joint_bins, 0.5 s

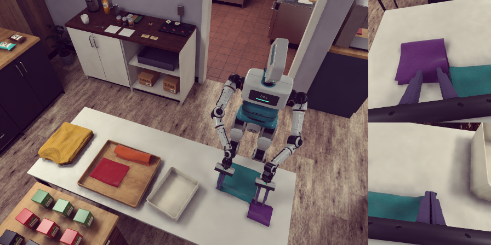R joints 78 9 -106 49 56 -45 64, 735 -107 44, 62 -3 -78, -4 -100 0, 2. L joints 46 13 -43 59 13 -55 37, 727 186 20, 67 4 -74, 6 -100 0, 38. Torso joints 400. Base. Camera 1559 -15 1721, -59 -25 -77, -39 92 -1

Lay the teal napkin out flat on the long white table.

143 152 123 175 112 134 135 1 128 128 128 127 128 129 128 76 129 128 128 128
